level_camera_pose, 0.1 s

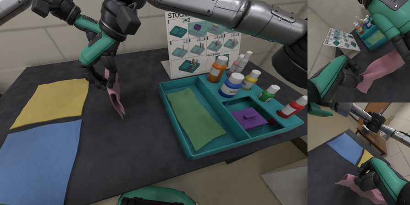R -142 215 251, -1 100 0, -97 -1 -26, 2, tips 16 40 122, 21 57 125, 4 56 124, -12 53 122, -27 84 109. L -184 215 418, 1 100 0, -97 1 -25, 3, tips 16 -39 124, 22 -57 125, 4 -57 126, -12 -51 122, -28 -53 109. Base. Head 6 37. Camera 388, -2 77 64, 100 2 0
R464554313499600500403499474002t500500500i500500500m500500500r500500500l500500500 L454554354501600500403501475003t500500500i500500500m500500500r500500500l500500500 B500500500 E500500

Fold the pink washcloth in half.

R459554311499600500403499474000t501510496i500491497m500498499l500501500 L449555353501600500403501475000t501486495i499509497m501505497
